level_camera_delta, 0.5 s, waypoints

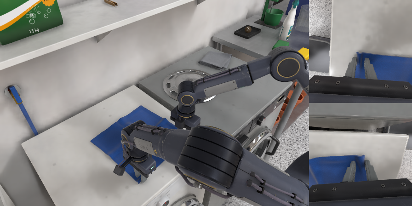R 97 742 642, 0 100 0, 74 0 -67, 24. L -72 742 455, -1 100 0, -73 -1 68, 19. Camera 757, -2 66 75, 100 3 0

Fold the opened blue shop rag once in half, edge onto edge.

R498502502500501500476 L498502502499501499481
